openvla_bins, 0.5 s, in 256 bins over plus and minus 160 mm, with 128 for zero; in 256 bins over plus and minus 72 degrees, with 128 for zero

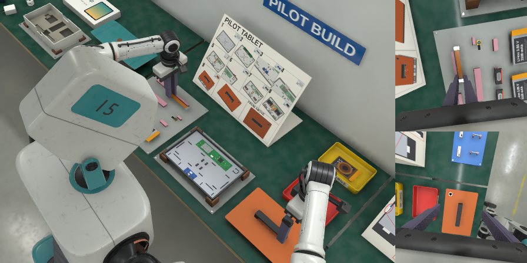R 279 257 1249, -3 60 80, -73 54 -43, 128. L -103 -151 1722, -3 60 80, -73 53 -43, 15. Base. Camera 1313, 3 -60 -80

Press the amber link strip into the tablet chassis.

128 128 128 128 128 128 255 130 112 106 128 128 128 18 128 128 128
